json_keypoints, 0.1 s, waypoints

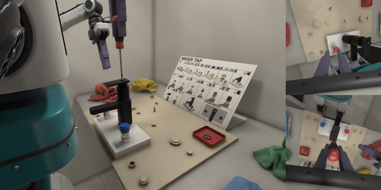R 334 99 395, 0 0 -100, -12 99 0, 29. L 333 265 261, 0 -33 -94, 0 -94 33, 24. Base. Camera 117 -397 382, 49 79 -36, 85 -53 -2
{"right": {"points": [333.3, 98.6, 514.8, 336.6, 74.6, 394.8, 330.7, 122.9, 394.9]}, "left": {"points": [332.1, 304.7, 373.8, 332.5, 243.7, 268.1, 332.6, 285.4, 253.3]}, "base": [0.0, 0.0, 0.000]}

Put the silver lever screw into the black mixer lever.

{"right": {"points": [332.7, 98.5, 518.8, 334.9, 88.7, 398.8, 332.4, 108.8, 398.8]}, "left": {"points": [331.5, 305.0, 373.7, 332.1, 244.3, 267.8, 332.1, 286.0, 253.1]}, "base": [0.3, 0.0, 0.000]}
